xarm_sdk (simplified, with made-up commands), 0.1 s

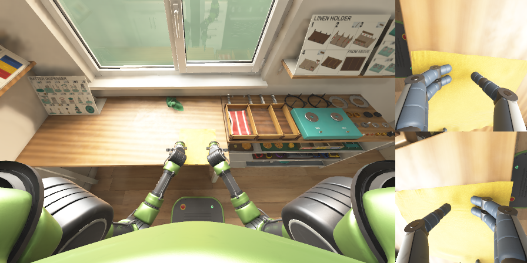R 464 -101 802, 24 -1 -97, -97 4 -24, 36, tips 0 -28 146, 12 26 146, -12 25 146. L 465 107 802, 24 1 -97, 97 3 24, 35, tips 0 27 145, 12 -26 146, -12 -25 146. Base. Head 0 58. Camera 100 0 1651, 53 0 -85, 0 -100 0
right.set_servo_cartesian([464.2, -101.0, 802.5, -166.1, 0.0, -92.3])
right.set_gripper_position(243)
right.move_thumb(0.0, -27.5, 145.6)
right.move_index(11.5, 25.6, 146.1)
right.move_middle(-11.5, 25.5, 146.3)
left.set_servo_cartesian([464.6, 107.2, 802.2, 166.3, 0.0, 91.7])
left.set_gripper_position(238)
left.move_thumb(0.0, 27.1, 145.3)
left.move_index(11.5, -25.6, 146.1)
left.move_middle(-11.5, -25.1, 146.3)
base.move(0.0, 0.0, 0.0)
head.move(-0.1, 58.0)

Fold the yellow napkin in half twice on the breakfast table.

right.set_servo_cartesian([450.2, -101.0, 801.9, -166.2, 0.0, -92.3])
right.set_gripper_position(245)
right.move_thumb(0.0, -27.9, 145.7)
right.move_index(11.5, 26.5, 146.6)
right.move_middle(-11.5, 26.2, 146.8)
left.set_servo_cartesian([447.9, 108.3, 800.6, 166.4, 0.0, 91.7])
left.set_gripper_position(257)
left.move_thumb(0.0, 27.7, 145.7)
left.move_index(11.5, -28.2, 146.5)
left.move_middle(-11.5, -27.6, 147.0)
